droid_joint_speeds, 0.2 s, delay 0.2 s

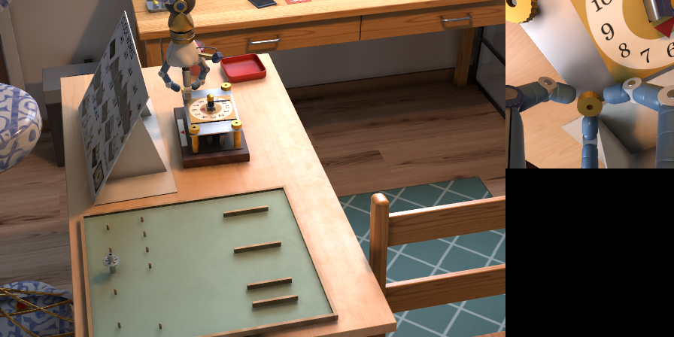R joints -35 54 -30 83 31 52 148, 582 151 87, 0 0 -100, -88 -48 0, 33, tips 0 -24 133, 21 12 132, -21 13 133. Torso joints 581. Base. Camera 427 -1663 1183, 14 79 -59, 98 -19 -2

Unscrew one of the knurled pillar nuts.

[0.00, -0.01, 0.00, 0.03, 0.00, -0.02, -0.01, 0.84, 0.000, 0.010, 0.000, -0.010, -0.005, 0.000, 0.005, -0.005, 0.000, 0.000, 0.000, 0.000, 0.00]
